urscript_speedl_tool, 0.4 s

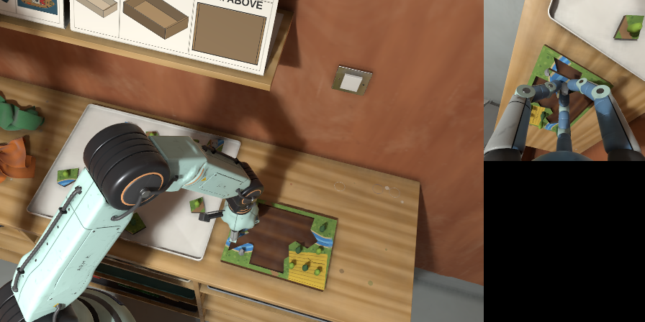R 37 1092 451, 0 100 0, 28 0 96, 12, tips 0 -14 146, 13 7 147, -12 6 146. Base. Camera 1200, 4 85 52, 100 -4 0

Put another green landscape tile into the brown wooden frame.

speedl(in_tool([-0.004, 0.010, 0.109, 0.00, 0.00, 0.05]), a=5)
rq_move(255)
set_thumb([0.000, 0.000, 0.000])
set_index([0.000, 0.000, 0.000])
set_middle([0.000, 0.000, 0.000])
set_base([0.000, 0.000, 0.000])
